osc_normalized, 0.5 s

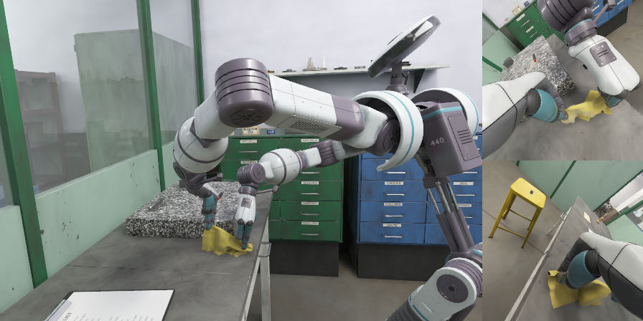R 400 452 880, 11 12 -99, -69 72 1, 0, tips 21 47 154, 26 66 156, 9 56 79. L 486 540 949, -8 8 -99, -68 72 11, 0, tips 22 -53 154, 24 -73 156, 9 -56 79. Camera -533 1104 1401, 80 -56 -19, -58 -81 -4

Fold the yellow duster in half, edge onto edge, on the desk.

[0.026, -0.024, 0.031, 0.056, 0.049, 0.014, 1.00, 0.000, 0.000, 0.000, 0.000, 0.000, 0.000, 0.000, 0.000, 0.000, 0.032, -0.021, 0.000, 0.056, 0.049, -0.013, 1.00, 0.000, 0.000, 0.000, 0.000, 0.000, 0.000, 0.000, 0.000, 0.000]
